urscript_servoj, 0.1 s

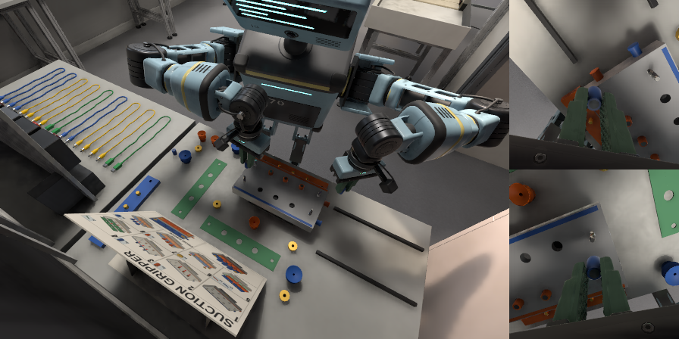R joints 140 21 -93 104 109 -90 102, 440 -45 174, 1 -1 -100, -33 -94 1, 14. L joints 144 52 -99 116 -71 94 -87, 441 237 176, 0 0 -100, 50 -87 0, 14. Torso joints 380. Base. Camera 841 84 729, -56 -15 -82, -30 95 3
servoj([2.4386, 0.3663, -1.6216, 1.8161, 1.9047, -1.5787, 1.7764]) # right
rq_move(222) # right
servoj([2.5194, 0.9100, -1.7247, 2.0160, -1.2421, 1.6367, -1.5209]) # left
rq_move(222) # left
set_torso([0.380])
set_base([0.000, 0.000, 0.0000])

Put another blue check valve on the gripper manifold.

rq_move(238) # right
rq_move(238) # left
